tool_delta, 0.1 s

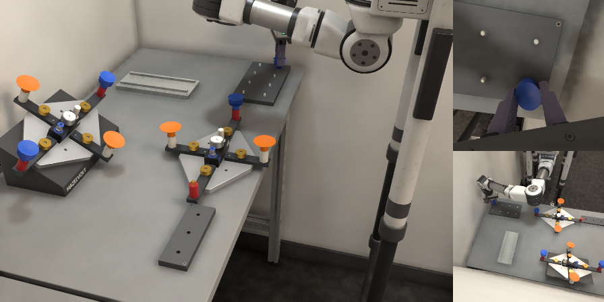R 160 670 1494, 0 100 0, -9 0 100, 30. Base. Camera 1573, 0 56 83, 100 1 0

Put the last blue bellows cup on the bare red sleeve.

R501499484500500500496 B500500500
